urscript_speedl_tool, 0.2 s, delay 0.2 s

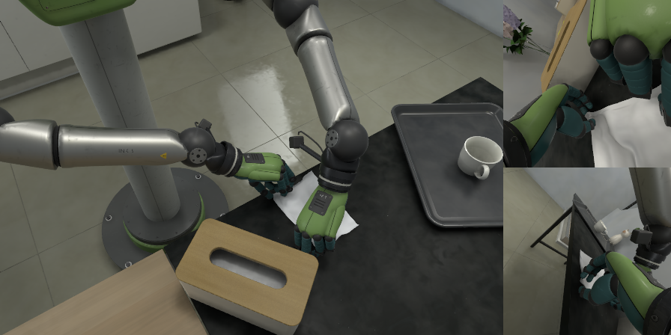R 48 682 454, 31 93 -17, 93 -26 27, 15, tips 15 32 124, 24 61 125, 6 62 125, -10 41 66, -21 39 60. L 125 687 330, 21 96 -18, 65 0 76, 18, tips 15 -32 124, 23 -68 126, 6 -61 125, -10 -40 66, -21 -40 59. Camera 708, 0 80 61, 100 1 0

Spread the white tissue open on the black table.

speedl(in_tool([0.000, 0.000, 0.000, 0.00, 0.00, 0.00]), a=5) # right
rq_move(250) # right
set_thumb([0.000, 0.013, 0.000]) # right
set_index([0.000, -0.013, 0.000]) # right
set_middle([0.000, -0.015, 0.000]) # right
set_ring([0.000, 0.000, 0.000]) # right
set_little([0.000, 0.000, 0.000]) # right
speedl(in_tool([0.000, 0.000, 0.000, 0.00, 0.00, 0.00]), a=5) # left
rq_move(241) # left
set_thumb([0.000, -0.007, 0.000]) # left
set_index([0.000, 0.015, 0.000]) # left
set_middle([0.000, 0.017, 0.000]) # left
set_ring([0.000, 0.000, 0.000]) # left
set_little([0.000, 0.000, 0.000]) # left
